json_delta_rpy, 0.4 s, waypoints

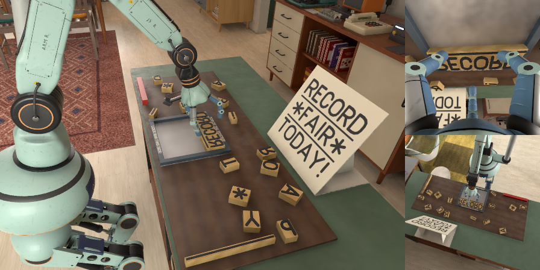R 430 2 873, 25 -1 -97, 52 84 13, 100, tips 0 -58 147, 50 29 146, -50 29 146. Base. Camera 192 -799 1435, 23 77 -60, 96 -28 0

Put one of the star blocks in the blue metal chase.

{"arm": {"position": {"x": 9.5, "y": -94.5, "z": 15.1}, "rotation": {"roll": 0.2, "pitch": 4.7, "yaw": -20.9}, "grip": 0.54, "thumb": {"thumb_x": 0.0, "thumb_y": 12.9, "thumb_z": 0.1}, "index": {"index_x": -9.8, "index_y": -5.8, "index_z": 0.0}, "middle": {"middle_x": 9.9, "middle_y": -6.4, "middle_z": 0.0}}, "base": {"forward": -0.1, "left": 0.1, "turn_left": 0.0}}
